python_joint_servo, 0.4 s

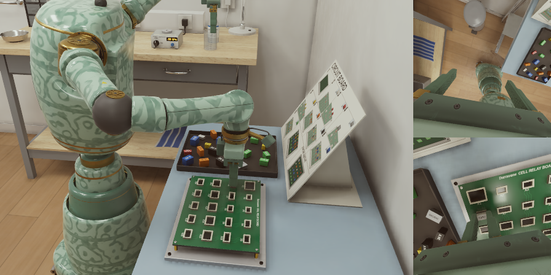R joints 88 64 -87 94 -126 101 4, 498 -389 55, 0 1 -100, -9 -100 -1, 20. L joints 135 46 -98 107 163 -124 105, 427 211 317, 0 0 -100, 0 -100 0, 110. Torso joints 297. Base. Camera 461 -1265 654, -3 88 -48, 100 4 0
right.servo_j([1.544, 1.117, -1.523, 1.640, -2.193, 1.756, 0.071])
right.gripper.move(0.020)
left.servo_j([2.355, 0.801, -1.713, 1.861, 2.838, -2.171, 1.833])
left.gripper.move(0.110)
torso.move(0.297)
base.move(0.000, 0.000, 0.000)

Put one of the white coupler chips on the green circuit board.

right.servo_j([1.532, 1.111, -1.523, 1.632, -2.193, 1.743, 0.076])
right.gripper.move(0.000)
left.servo_j([2.354, 0.799, -1.714, 1.858, 2.837, -2.172, 1.832])
